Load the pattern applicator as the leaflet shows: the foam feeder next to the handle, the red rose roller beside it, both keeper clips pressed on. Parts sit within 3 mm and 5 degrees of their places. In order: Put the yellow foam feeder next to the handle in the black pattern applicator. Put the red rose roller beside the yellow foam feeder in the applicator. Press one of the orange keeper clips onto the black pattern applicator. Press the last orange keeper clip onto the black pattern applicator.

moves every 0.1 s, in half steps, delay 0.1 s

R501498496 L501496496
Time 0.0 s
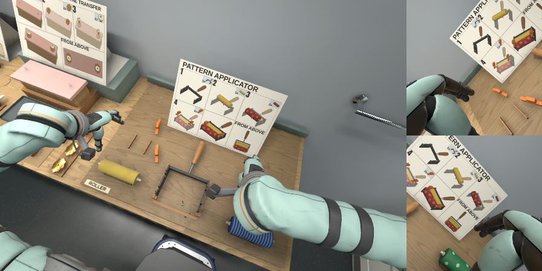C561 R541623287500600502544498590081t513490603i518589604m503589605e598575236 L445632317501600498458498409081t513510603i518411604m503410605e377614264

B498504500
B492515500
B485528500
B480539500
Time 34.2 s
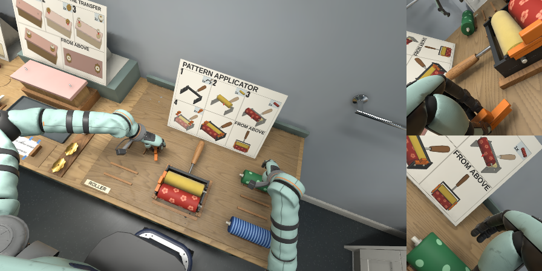C561 R575669304500600502539498592063t513502605i518577606m504577605e571668222 L471684331499600499400499498008t513473605i518453606m503453606e380622315

L555446445500516500500t501488497i500508497m500506498e545476519
L565452437500516500500t501489497
L567456433500516500500
L568466431500516500500
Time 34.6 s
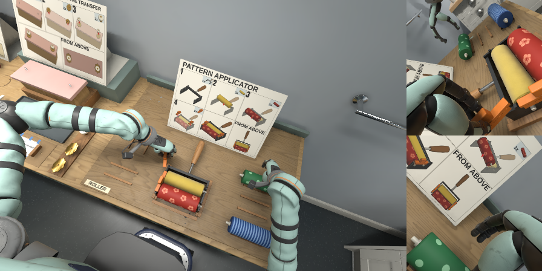C561 R576669304500600502539498592063t513502605i518577606m504577605e571668222 L484673320498600499400498509007t513473605i518453605m503454606e388616318

L568472429500518500500
L568482429498518500500
L570490430498516500500
L570496428500516498500
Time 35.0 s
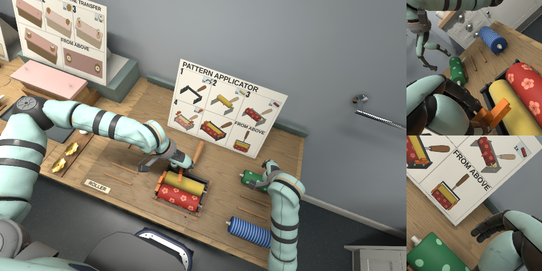C561 R576669304500600502539498592063t513502605i518577606m504577605e571668222 L499668305497600499403498522007t513473605i518453605m503454606e404615322

L568502429500516498500
L559514436500514498500
L549522446500512498500
L536522462500510498500
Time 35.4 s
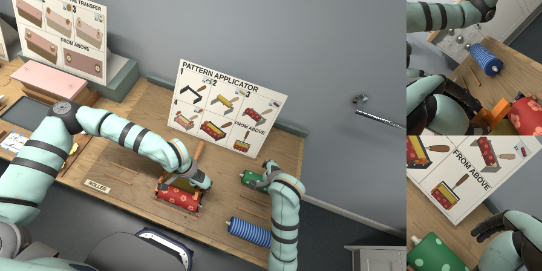C561 R576669304500600502539498592063t513502605i518577606m504577605e571668222 L514671290497600500406498533007t513473605i518453605m503454606e423617322

L521520475500506498500
L508510489
L501502496500502500500
L496498499
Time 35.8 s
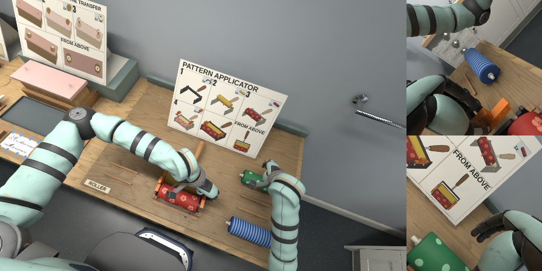C561 R576669304500600502539498592063t513502605i518577606m504577605e571668222 L519674286498600500407498537007t513473605i518453605m503454606e430621320

hold
hold
L496504499498506498500
L496512499499510496500
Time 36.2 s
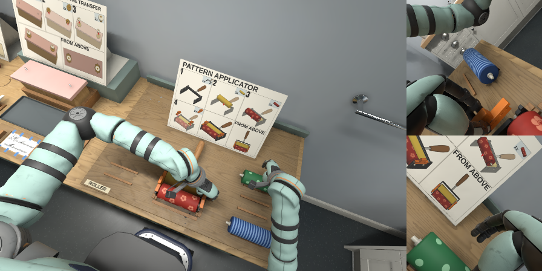C561 R576669304500600503539498592063t513502605i518577606m504577605e571668222 L518674286498600500408498539007t513473605i518453605m503454606e431621320

L496514501499508496500
L496514501
L496514499500500500500
L496512499
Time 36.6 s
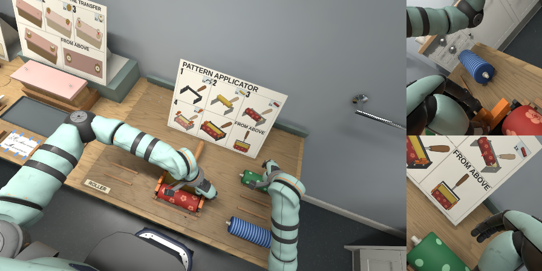C561 R576669304500600502539498592063t513502605i518577606m504577605e571668222 L518678286500600499410500543007t513473605i518453605m503454606e429625320

L496514499
L496514497
L496508497
hold
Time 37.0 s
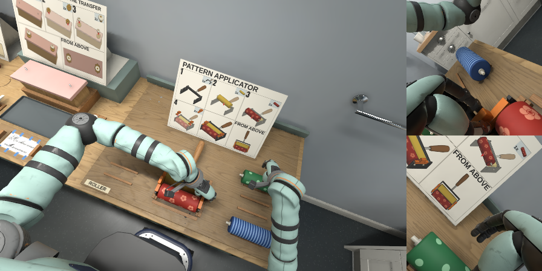C561 R576669304500600503539498592063t513502605i518577606m504577605e571668222 L518682286499600499410500543007t513473605i518453605m503454606e429627319

hold
L498500500t500494499i499504499m501502499
Lt501500500i500501500m500501500
Lt500501500i500499500m500499500
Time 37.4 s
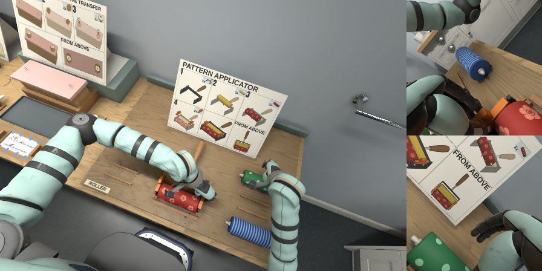C561 R576669304500600503539498592063t513502605i518577606m504577605e571668222 L518682286500600499410500543008t513473605i518453606m503453606e429627319

Lt500502500i500498500m500498500
Lt500502500m500498500
L494496499t500503500i500497500m500497500
Lt500507499i500491499m500490499
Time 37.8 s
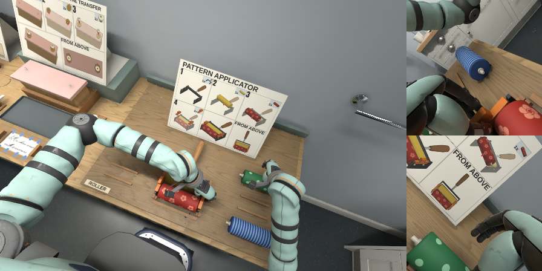C561 R576669304500600502539498592063t513502605i518577606m504577605e571668222 L518682287499600499410500543012t513476605i518450606m503451606e429627319

L494492499i500490499m500490499
L496480499500498500500t500503500
L496468499i500497500
L487470502502496502500
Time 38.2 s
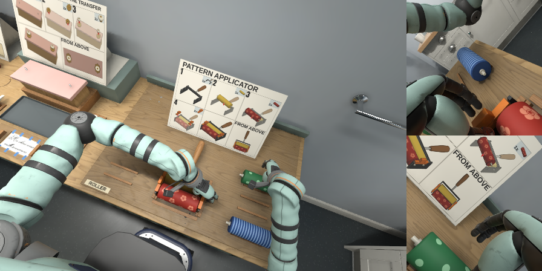C561 R576669304500600502539498592063t513502605i518577606m504577605e571668222 L517679287499600499409500542028t513481604i518441605m503441605e428626320

L479480502502494502500m501500500
L477490504500494500500
L479500504500496500500
L486508501
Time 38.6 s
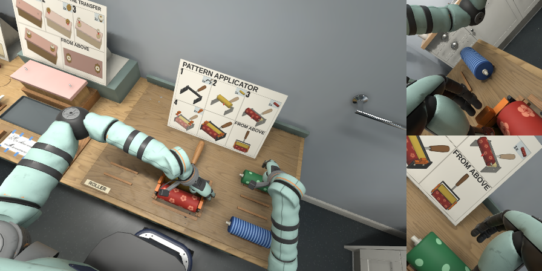C561 R576669304500600503539498592063t513502605i518577606m504577605e571668222 L513676288499600499408499538028t513481605i518441605m504441605e425622321

L494512499
L498510500
L498510500
hold
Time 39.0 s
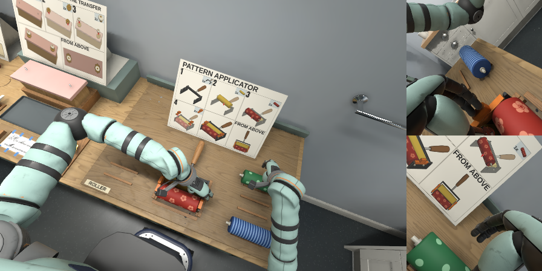C561 R576669304500600503539498592063t513502605i518577606m504577605e571668222 L512678288499600499408499538027t513481605i518441605m504441605e424624321

L496506499i500499501
L496494499
L496478499t500503500i500496501m499495501
L489458504t500508500i500490501m500491501
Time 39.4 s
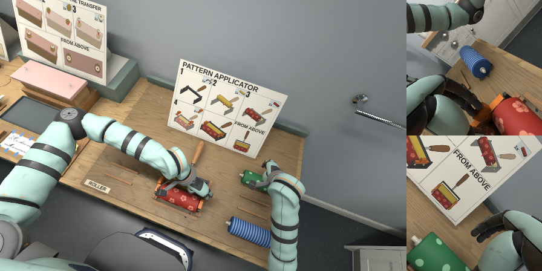C561 R576669304500600502539498592063t513502605i518577606m504577605e571668222 L512677288499600499408499538028t513481605i518440605m504441605e424623321

L478446510t500514500i500486500m500486500
L454448520t500517500i500484500m500484500
L433456530t500516499i500485499m500485499
L424464537i500491499
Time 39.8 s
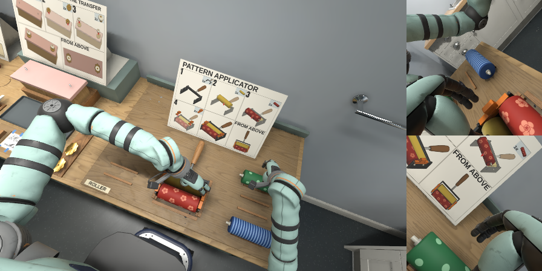C561 R576669304499600503539498592063t513502605i518577606m504577605e571668222 L505667292499600500407499538060t513496605i518424606m503424606e417616322

L419470540500500502500t500506500m500495500
L421470540
L424470539
L427474533
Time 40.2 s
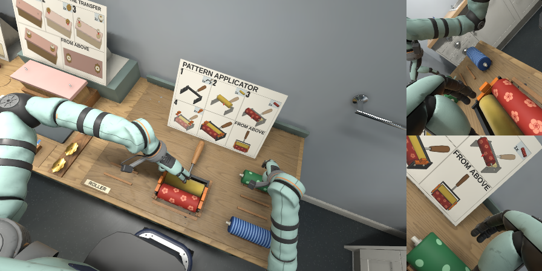C561 R575669304500600502539498592063t513502605i518577606m504577605e571668222 L488660301499600500407499538075t513505605i518417605m503417605e398612321

L434476528
L449482523
L465488516
L482494507
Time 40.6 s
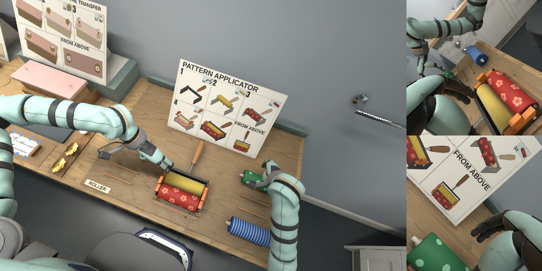C561 R575669304500600503539498592063t513502605i518577606m504577605e571668222 L475656307499600499407499538075t513505605i518417605m503417605e384608316

hold
hold
hold
hold
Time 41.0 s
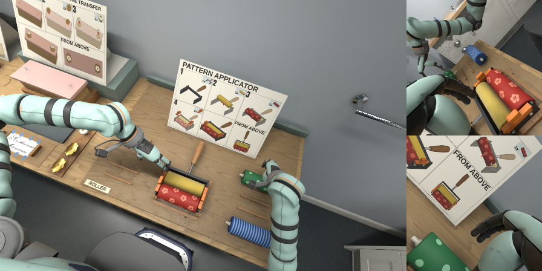C561 R576669304500600502539498592063t513502605i518577606m504577605e571668222 L474656307498600499407498538075t513505605i518417605m503417605e382608315

hold
hold
hold
hold
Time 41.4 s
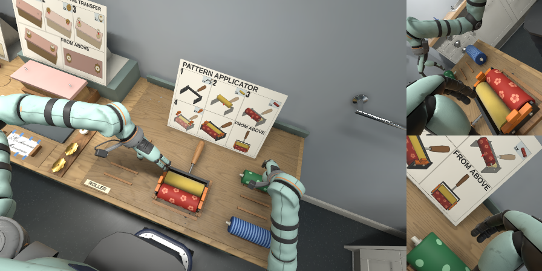C561 R575669304500600502539498592063t513502605i518577606m504577605e571668222 L474656307498600499407498538075t513505605i518417605m503417605e382608315

hold
hold
hold
hold
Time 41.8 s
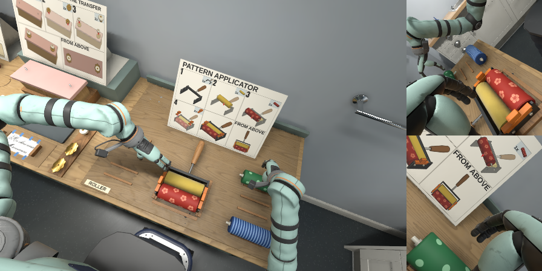C561 R575669304500600502539498592063t513502605i518577606m504577605e571668222 L474656307498600499407498538075t513505605i518417605m503417605e382608315

done
